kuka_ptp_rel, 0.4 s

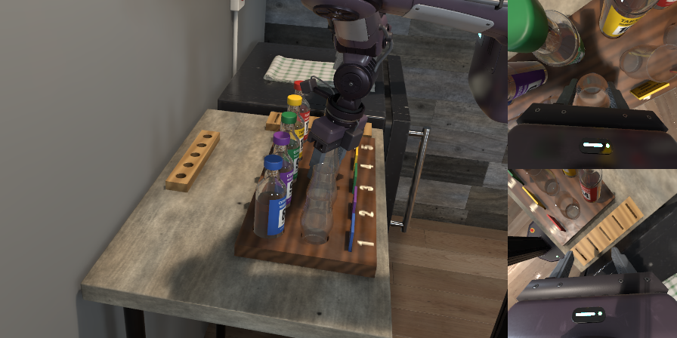R joints 112 103 -106 133 -80 7 68, 341 -335 1023, 18 25 -95, 81 -59 0, 72. L joints 100 11 -117 115 -58 -12 155, 370 -20 917, 17 -12 -98, -58 -82 0, 56. Torso joints 781. Base. Camera 351 894 1414, 15 -86 -49, -98 -19 4

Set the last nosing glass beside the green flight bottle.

R: PTP_REL {A1 -0.01, A2 -0.08, A3 -0.01, A4 -0.05, A5 0.01, A6 0.01, A7 0.03}
L: PTP_REL {A1 -0.74, A2 -0.12, A3 -0.53, A4 -0.47, A5 0.47, A6 -0.66, A7 -0.47}
L: GRIP(52.6)
